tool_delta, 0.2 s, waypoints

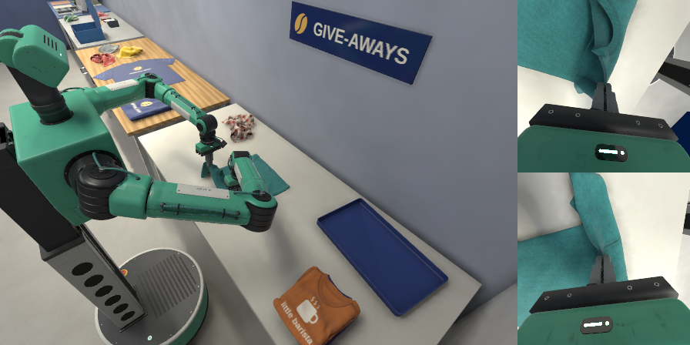R -110 905 799, -16 98 -10, -85 -19 -50, 3. L -239 832 945, -6 99 -11, -70 -12 -71, 2. Base. Camera 950, 0 69 73, 100 0 0

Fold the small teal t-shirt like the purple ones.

R502515481508501499502 L494506503506497504498 B500500500
